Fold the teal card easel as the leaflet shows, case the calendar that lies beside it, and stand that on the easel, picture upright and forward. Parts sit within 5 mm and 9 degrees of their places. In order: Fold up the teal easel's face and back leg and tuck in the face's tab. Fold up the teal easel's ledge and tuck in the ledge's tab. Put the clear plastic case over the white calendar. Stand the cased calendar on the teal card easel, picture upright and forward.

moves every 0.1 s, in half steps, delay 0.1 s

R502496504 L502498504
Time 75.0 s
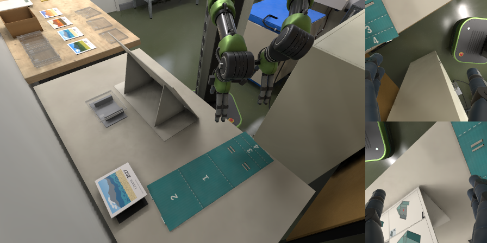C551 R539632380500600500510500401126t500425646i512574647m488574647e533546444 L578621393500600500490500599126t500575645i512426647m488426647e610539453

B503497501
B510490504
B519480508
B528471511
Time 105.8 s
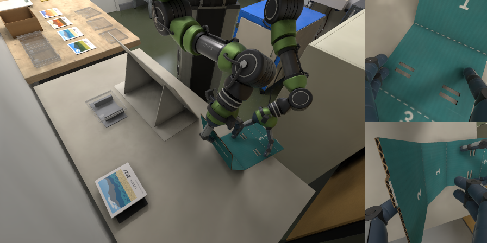C551 R531617332509600504588490546064t500471645i512551647m488551647e496567410 L573658350462574444421506561118t500568646i512433646m488434647e596568441

R416446422496494510500t500480501 L455516460499486498500t500487503
R411470405500490504500t500483500 L458512461499488498500m500515503
R409490395502488499500t500488499 L469496472498490496500m500514503
R406500394501488497500 L486482486t500491502
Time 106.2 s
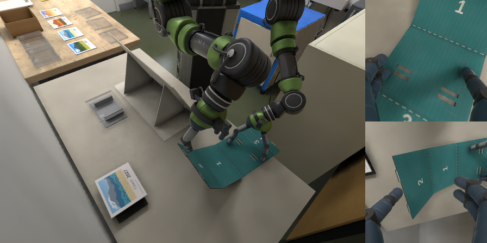C551 R516610318505600503587494550084t500450646i512551647m488551647e496565403 L567658344466574442417506556111t500563647i512433646m488437648e596568438

R399514403502490495500 L508474510499502498500t500495501m500510502
R394526416504494490500 L533472532498510501500t500504499m500499500
R391536431505496487500t500499500 L549484549498516501500t500510498m500489498
R397540441507498486500 L554500551498518501500t500510497m500487497
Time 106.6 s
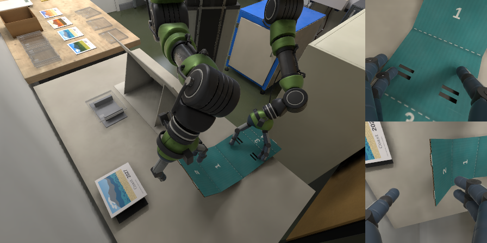C551 R500613302510599507584488553086t500448646i512551647m488551647e493563393 L571654347464574443419506559106t500561647i512433646m488443649e596568443

R428532458504500490500 L540514538500514500500t500507498m500490497
R462520477 L524526520
L509532507
R498502501 L503532503
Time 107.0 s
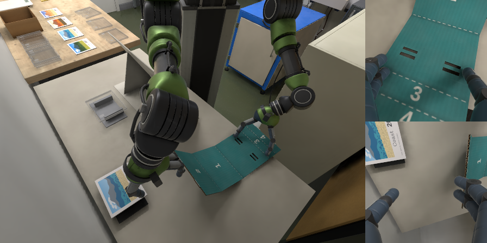C551 R491617296515598510583482553087t500447646i512551647m488551647e490560387 L576658352461574445423506564118t500568646i512433646m488433647e596568442

L502522504499500498500m500499500
hold
hold
hold
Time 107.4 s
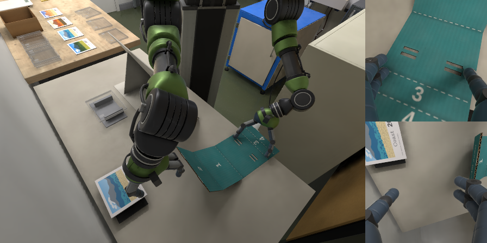C551 R491617297514599509583483553087t500447646i512551647m488551647e490560387 L576658351460573445423506564119t500569645i512433646m488433647e596568440

hold
Lt500499501
hold
Lt500498501
R503498501
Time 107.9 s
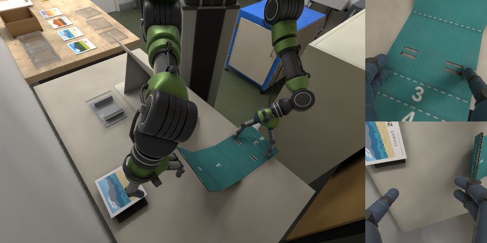C551 R491617297514599509583483553087t500447646i512551647m488551647e490560387 L576658351460573445423506564119t500569645i512433646m488433647e596568440

hold
R503498501
R503498501
Lt500498501
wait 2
R509496505501500497500t500508500i500492500m500493500 L491516499
R517494510503498497500t500512500i500489500m500489500 L482516494
R525494513503498497500t500512500i500489500m500489500 L474518489t500498501
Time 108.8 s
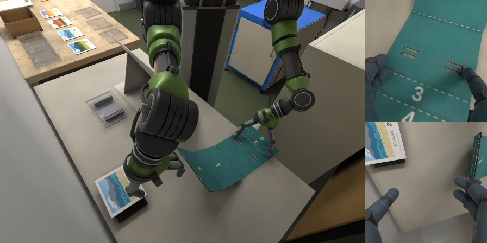C551 R492617297515598509583482553080t500451646i512548647m488548647e490561387 L576658351460574446423505564119t500569646i512433646m488432646e597568440

R526494515503498497500t500511500i500489500m500489500 L468518485
R525496513504500494500t500504500i500497500m500497500 Lt500497501
R523494514504500494500t500513498i500489499m500490499 L482516494
R522496512504500494500t500502500i500498500m500498500 L489508500t500497501m500504502
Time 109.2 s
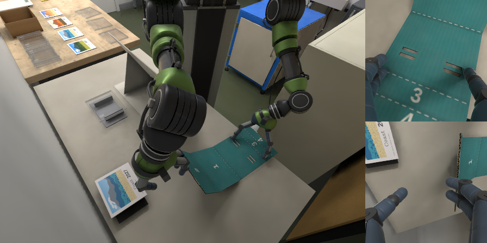C551 R496616300517598511582479553058t500462646i512538647m488538647e491561388 L573658349460574446424505564121t500569645i512433646m488430646e597568438

R523496514504500494500t500512497i500490498m500490498 L494498502
R525494513t500497501i500501500m500501500 L500484504t500497501m500505502
R526494515502498495500m500501500 L506472508m500505502
R526492520502498495500 L517474515497498499500t500499500m500502500
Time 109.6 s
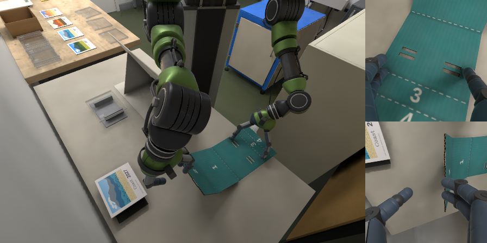C551 R500615301520597513581476553046t500469645i512531646m488532646e492562389 L572657349461574446423506564117t500567646i512433646m488433647e596568441

R523492519504498494500t500497500 L526490522497496499500t500501499m500499499
R517494515 L523510519t500502499
R509496507 L514522512
L504530505
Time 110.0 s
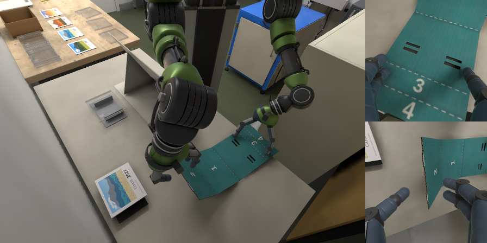C551 R504614304522596515580473553052t500465645i512534646m488534646e492562390 L575656352462574445422507563118t500568645i512433646m488433647e596568443

L500530500
L500522500
Lt500499501
hold
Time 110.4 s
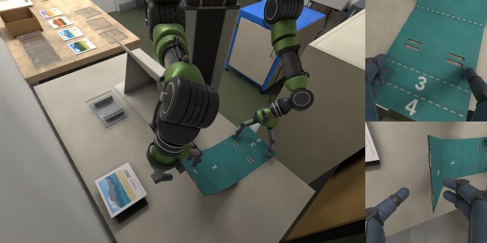C551 R504614304523596515580473553052t500465645i512534646m488534646e492562390 L576658352461573445422506563120t500570644i512433646m488433646e596568441

hold
Lt500498501
Lt500497501
hold
R503502501 Lm500500501
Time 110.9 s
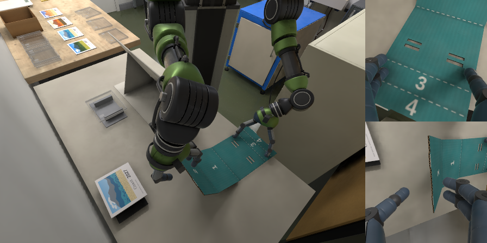C551 R504614304523596515580473553052t500465645i512534646m488534646e492562390 L576658352461573445423506563120t500570645i512433646m488432646e596568441

R512516508 Lt500496502
R523532514
R531546517
R534550518
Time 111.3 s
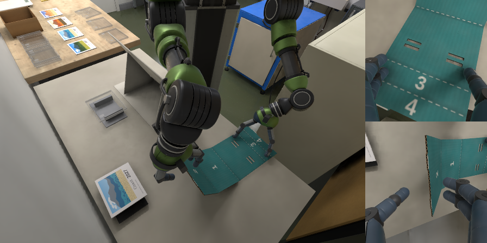C551 R507618306523596515580473553052t500465645i512534646m488534646e493562391 L576658352460573445423506563120t500570645i512433646m488432647e596568441

R534552518
R531548517 Lt500496501
R522534512 Lm500501500
Lt500495501
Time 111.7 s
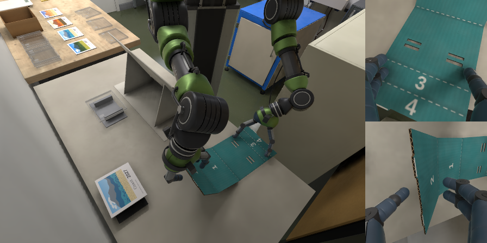C551 R512626309523596516580473553052t500465645i512534646m488534646e494563393 L576658352461573445423506563120t500570645i512433646m488432647e596568441

Lt500495502
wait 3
Lt500494502
R499500498
Lm500502501
hold
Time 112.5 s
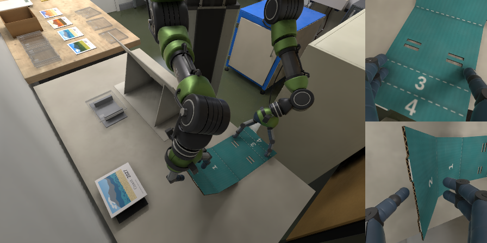C551 R512627309523596515580473553052t500465645i512534646m488534646e494563393 L576658352460573445423505563120t500569645i512433646m488432646e596568441

Lt500494502
hold
Lt500493502
hold
Rt500516501i500489501m500489501
Rt500517500i500483498m500483498 Lm500503501
Rt500518499i500483497m500483497 L499518503500498496500
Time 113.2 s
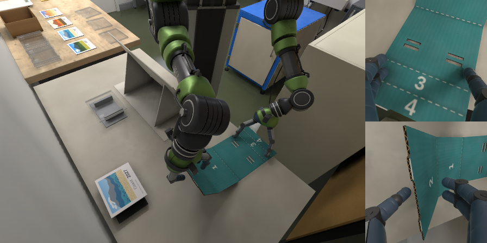C551 R512627309523596515580473553034t500475646i512526647m488526647e494563393 L576658352460573445423505563120t500569645i512433646m488432646e596568441

Rt500519497i500483496m500483496 Lt500493502
Rt500519496i500485496m500485496 Lm500504502
Rt500515496i500486496m500486496
Rt500509497i500486496m500486496
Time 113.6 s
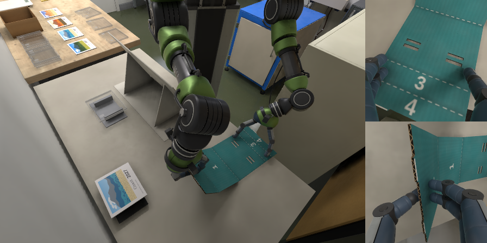C551 R512627309523596515580473553000t500493644i512510643m488510643e494563393 L576658352460574445423505563120t500569645i512433646m488431647e596568441

Rt500513495i500486495m500486495
Rt500519491 Lm500505501
Rt500522488
Rt500524485
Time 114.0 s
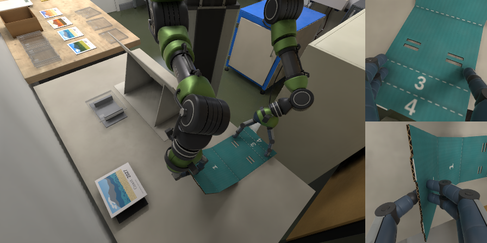C551 R512627309523596515580473553000t500493644i512508644m488508643e494563393 L576658352460574445423506563120t500569645i512433646m488432647e596568441

Ri500487494m500487494
hold
Lm500506502
R503500501499502503500 Lt500492502
R518492512493502509500
R536484524488500518500
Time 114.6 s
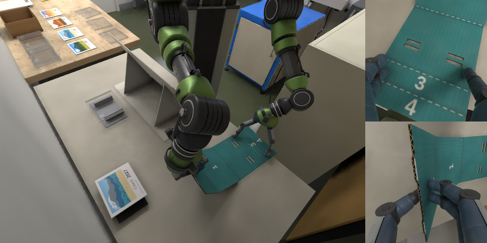C551 R512627309522596515581473553000t500494644i512509644m488509644e494563394 L576658352460574445423505563120t500569645i512433646m488432646e596568441

R551478535484500524500
R558478541483500527500 Lm500507502
R564484545481500532500 Lt500492503
R568492548479500533500
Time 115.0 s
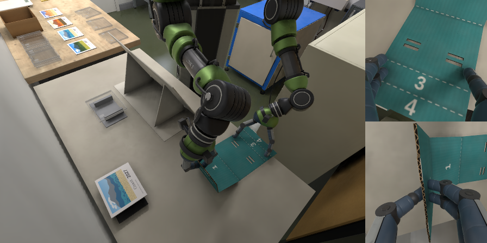C551 R520623314509599506583489554000t500495643i512509644m488509644e497565401 L576658352460574445423505563120t500569645i512433646m488432646e596568441

R570500549480500534500 Lm500507502
R569508547480500534500 Lm500507502
R568518548480500534500
R565526547480500534500
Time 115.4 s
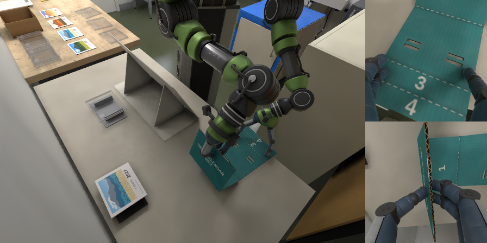C551 R531623321490599493583512554000t500496643i512510644m488510644e502565405 L576658352460574445423505563120t500569645i512433646m488432646e596568441

R564532545480500534500 Lm500508502
R560534540481500532500
R543526530486500523500 Lt500491502
hold
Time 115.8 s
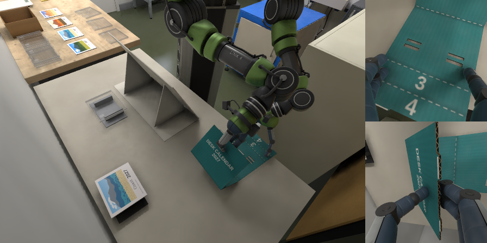C551 R541627328471594481579535551000t500497642i512511645m488511645e509563404 L576658352460574445423506563120t500570645i512433646m488432646e596568441

Lt500490502
Lt500490503
hold
Lt500490503
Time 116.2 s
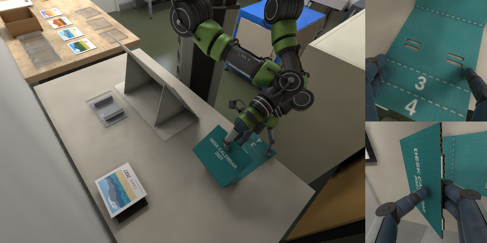C551 R542628329468592478577539550000t500497642i512511645m488512645e510563404 L576658352460574445423506563120t500569645i512433646m488432646e596568441

R498498501503500497500t500510495i500492497m500491497 Lm500508503
R496488500506500493500t500501500i500499500m500499500 Lt500489503
R490478498508500488500t500498500i500501500m500501500
R488470496509500485500t500497500i500502500m500502500 Lm500509502
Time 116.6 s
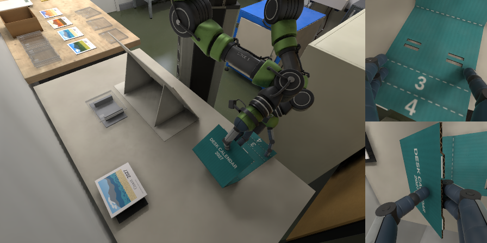C551 R542627329470593480578536551000t500496642i512513646m488513646e509563405 L576658352460574445423506563120t500569645i512433646m488432647e596568441

R479458491512500482500t500497499i500503499m500503499
R469442483515500479500t500488501i500508500m500508500
R456428473516500476500t500475503i500517501m500517501
R446418464516500476500t500466502i500524501m500524501
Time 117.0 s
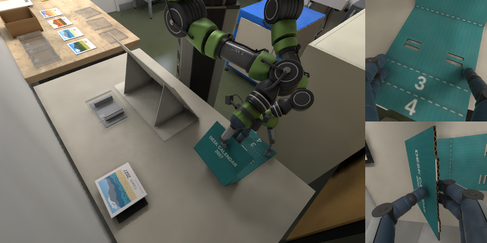C551 R539620327480597487581524553013t500488643i512518646m488518646e504565406 L576658352460574445423506563120t500569645i512433646m488432646e596568441

R437420457516500476500t500461500i500528501m500528501
R424432452514500477500t500476500i500522500m500522500 Lt500488504
R411452442513500479500t500489501i500513500m500513500 Lm500510503
R396472433513500479500t500499501m500505499
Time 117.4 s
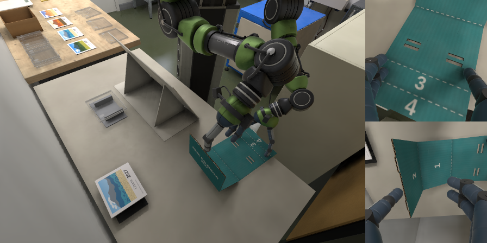C551 R528607320494600496583507555080t500449645i512546647m488546647e500565403 L576658352460574445423505563120t500569645i512433646m488432646e596568441

R388494428513500479500
R382516426513500479500
R387532426512500478500
R394544427514500477500
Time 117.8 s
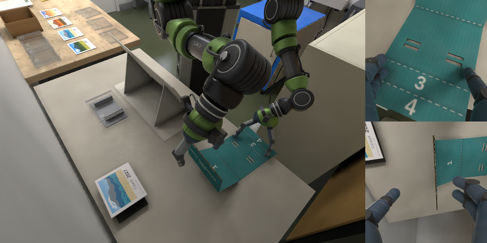C551 R510607308506600505583492555083t500449645i512549647m488549646e495563395 L576658352460574445423505563119t500569646i512433646m488432647e596568441

R416540440511500480500 Lm500511502
R448526463
R478510483502500495500 Lt500489502
Lm500512503
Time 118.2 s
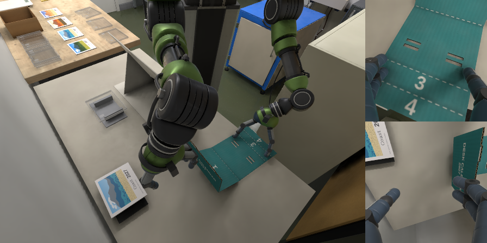C551 R498613299517598511582480554083t500449645i512549647m488549646e492561387 L576658352460574446423505563120t500569646i512433646m488432646e596568441

hold
Lt500488503
hold
Lm500513503
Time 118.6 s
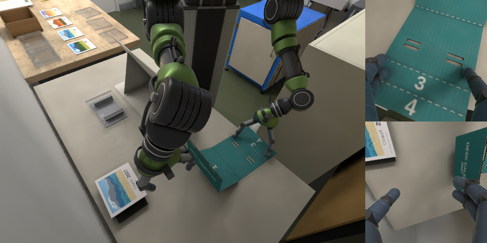C551 R497612299517598511582480554083t500449645i512549647m488549646e492560387 L576658352460574445423505563120t500569645i512433646m488431646e596568441

R503502501
hold
hold
hold
R510538509504500494500
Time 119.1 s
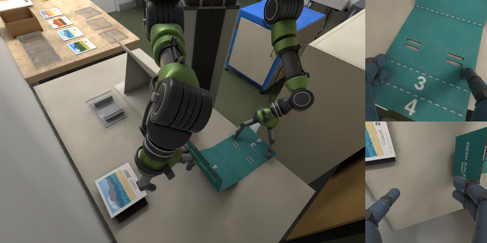C551 R497613299517598511582480554083t500449645i512549647m488549646e492561387 L576658352460574445423505563120t500569645i512433646m488432646e596568441

R520574516508500488500 Lm500514503
R526600520510500483500 Lm500514503
R529602523510500483500 Lm500514504
R538584530510502483500
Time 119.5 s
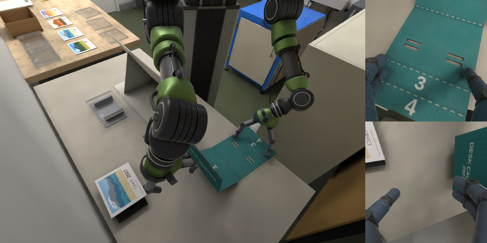C551 R501626302525596517580470553083t500449645i512549647m488549646e492560387 L576658352460574445423505563120t500569645i512433646m488432646e596568441

R550562538510502483500 Lt500488504m500515504
R565532547510500483500
R575510551508500484500
R581494553509500485500
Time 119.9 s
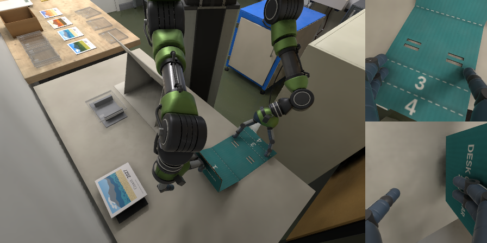C551 R509634308533592521577461550083t500449645i512549647m488549646e492561388 L576658352460574445423505563120t500569646i512433646m488432647e596568441

R582488552509500485500 Lt500487503
R582486552508500488500
R583490554507500491500 Lm500515503
R580496556
